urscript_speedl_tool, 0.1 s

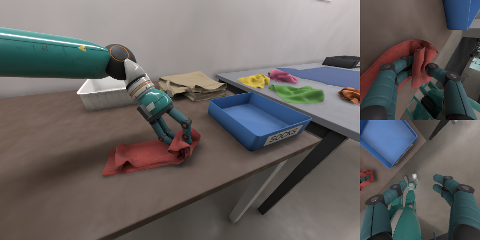R 355 -24 172, -1 100 0, 94 1 -33, 55, tips 0 -37 145, 12 35 147, -12 35 147. L 10 221 221, 61 73 -29, 66 -68 -32, 5, tips 0 12 144, 12 -10 145, -12 -10 145. Base. Head 8 35. Camera 257, 0 57 82, 100 0 0

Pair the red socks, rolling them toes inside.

speedl(in_tool([0.000, 0.000, 0.000, 0.00, 0.00, 0.00]), a=5) # right
rq_move(144) # right
set_thumb([0.000, 0.000, 0.000]) # right
set_index([0.000, 0.000, 0.000]) # right
set_middle([0.000, 0.000, 0.000]) # right
speedl(in_tool([-0.002, -0.010, -0.012, -0.58, 0.07, -0.09]), a=5) # left
rq_move(254) # left
set_thumb([0.000, 0.000, 0.000]) # left
set_index([0.000, 0.000, 0.000]) # left
set_middle([0.000, 0.000, 0.000]) # left
set_base([0.000, 0.000, 0.00])
set_head([0.00, 0.00])
